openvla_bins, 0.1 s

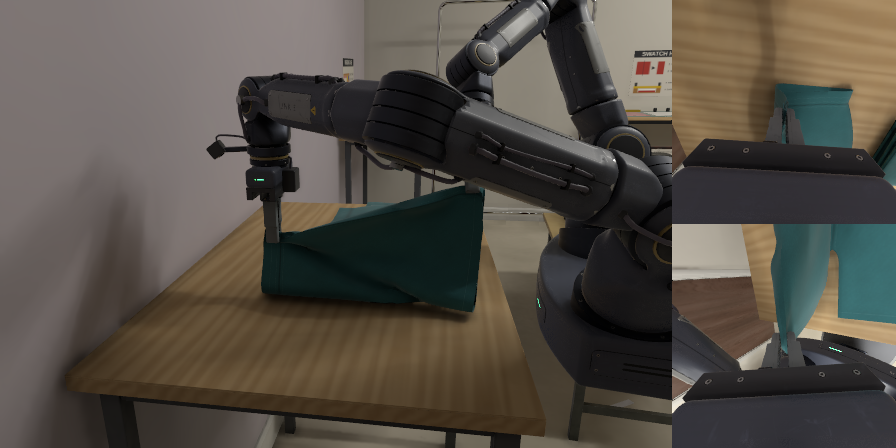R 211 -56 794, -9 94 -33, 15 34 93, 9. L -105 17 865, 2 95 30, 18 -30 94, 5. Base. Camera 381, -2 -96 -30

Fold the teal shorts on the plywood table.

128 130 121 128 127 128 14 127 131 120 128 128 128 0 129 122 127
